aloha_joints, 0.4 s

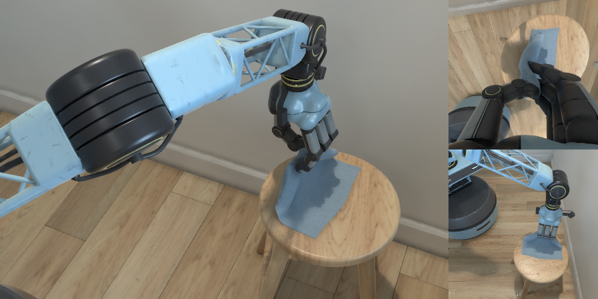R joints 20 55 51 81 -50 66 97, 844 109 544, 5 -8 -100, 55 -83 10, 0, tips 0 16 147, 30 19 178, 0 17 175, -30 18 178. Torso joints 79. Camera 421 -649 1480, 22 64 -73, 94 -35 -3
[0.343, 0.957, 0.890, 1.414, -0.879, 1.148, 1.689, 0.00, 0.000, 0.016, 0.147, 0.030, 0.019, 0.178, 0.000, 0.017, 0.175, -0.030, 0.018, 0.178, 0.079]

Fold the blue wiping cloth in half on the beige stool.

[0.293, 0.918, 0.853, 1.473, -0.919, 1.119, 1.774, 0.00, 0.000, 0.021, 0.142, 0.030, 0.018, 0.178, 0.000, 0.006, 0.172, -0.030, 0.018, 0.178, 0.079]
